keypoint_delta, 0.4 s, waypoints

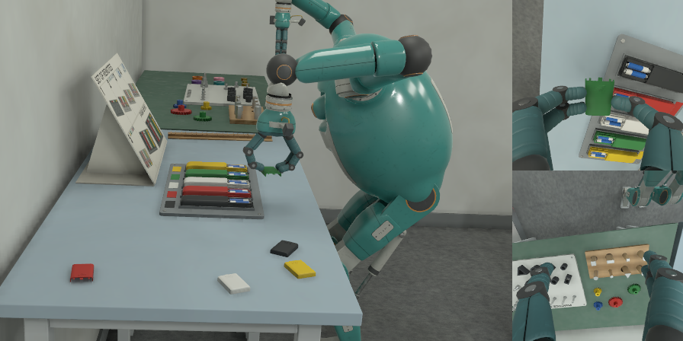R 106 307 2512, 0 100 0, -2 0 -100, 126, tips 0 -75 146, 12 74 147, -12 74 147. L 60 455 1500, -5 100 -2, -96 -5 -28, 31, tips 0 26 130, 12 -22 130, -12 -22 130. Base. Camera 537, 2 29 96, 100 -6 0

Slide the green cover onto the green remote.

R500500500 L476500551511499543479500483t500496498i500504499m500503499 B500500500
